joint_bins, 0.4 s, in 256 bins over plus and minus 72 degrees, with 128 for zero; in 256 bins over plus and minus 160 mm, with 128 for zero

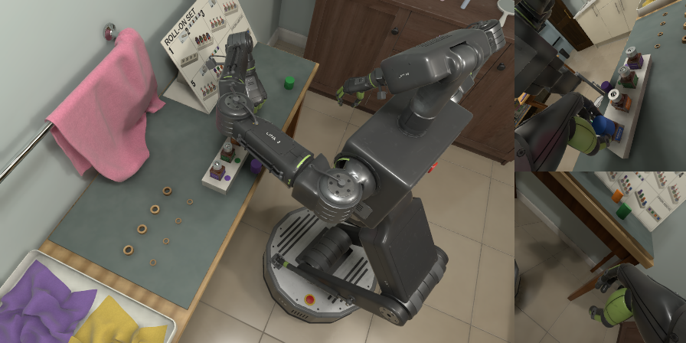R joints 31 91 -80 113 -121 9 -171, 317 -382 716, 0 0 -100, 87 49 0, 33, tips 15 23 124, 23 71 125, 6 71 125, -10 41 66, -21 39 60. L joints 88 3 -97 54 112 -115 -147, 465 52 889, 0 0 -100, 93 -36 0, 18, tips 16 -24 124, 15 -69 125, 6 -45 63, -10 -43 56, -22 -42 51. Torso joints 375. Base. Camera -45 611 1836, 31 -39 -87, -71 -70 6

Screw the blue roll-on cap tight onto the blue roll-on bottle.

128 128 128 128 128 128 128 87 128 128 128 128 128 128 128 128 128 128 128 128 128 128 128 128 128 128 128 128 128 128 91 128 139 128 128 116 128 128 129 132 128 129 130 128 128 130 128 128 128 128
